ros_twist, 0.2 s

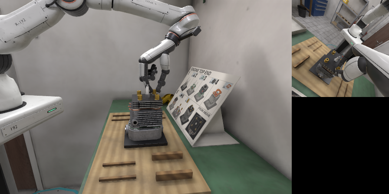R 608 187 1007, 1 -1 -100, -92 -39 0, 1, tips 21 50 176, 23 82 177, 9 62 105, -14 57 93, -30 56 84. Base. Camera 686 -410 1144, -18 94 -28, 98 18 -1

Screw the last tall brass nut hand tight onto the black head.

twist: {linear: {x: -0.004, y: 0.001, z: -0.001}, angular: {x: 0.01, y: -0.01, z: -1.76}}
gripper: {position: 0.000}
thumb: {thumb_x: 0.010, thumb_y: 0.090, thumb_z: -0.035}
index: {index_x: 0.015, index_y: -0.087, index_z: -0.036}
middle: {middle_x: 0.000, middle_y: -0.002, middle_z: -0.015}
ring: {ring_x: 0.000, ring_y: 0.000, ring_z: -0.007}
little: {little_x: 0.004, little_y: 0.003, little_z: -0.013}
cmd_vel: {linear: {x: 0.000, y: 0.000}, angular: {z: 0.00}}
